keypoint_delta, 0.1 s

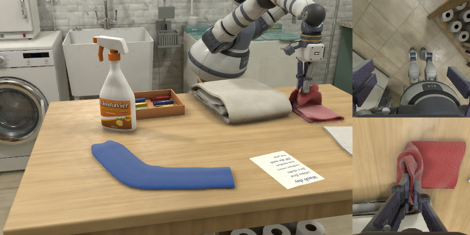R 422 370 1142, 0 100 -3, 22 -3 -97, 5. L 553 234 1685, 0 100 0, -56 0 -83, 120. Camera 1296, 0 39 92, 100 0 0

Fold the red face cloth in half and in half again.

R506504467503500494501500502 L500500500500500500500500500
